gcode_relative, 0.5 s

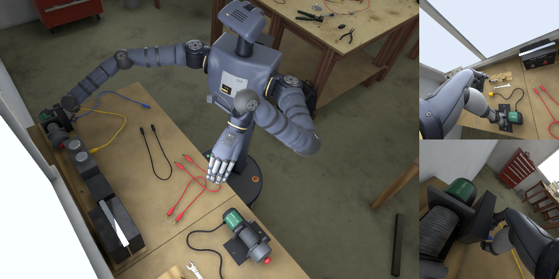R 482 -709 66, -1 0 -100, -50 -87 0, 33, tips 15 23 125, 23 70 126, 6 71 125, -10 40 66, -21 39 59. L 587 170 461, 0 0 -100, -100 0 0, 96, tips 15 12 123, 21 -106 124, 4 -106 125, -13 -107 122, -28 -104 102. Base. Camera 1071 362 1248, -55 -27 -79, -49 87 5

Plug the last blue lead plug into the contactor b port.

T1 G91 G1 X-5.5 Y1.4 Z35.2 A0.0 B0.0 C0.0 S32.9
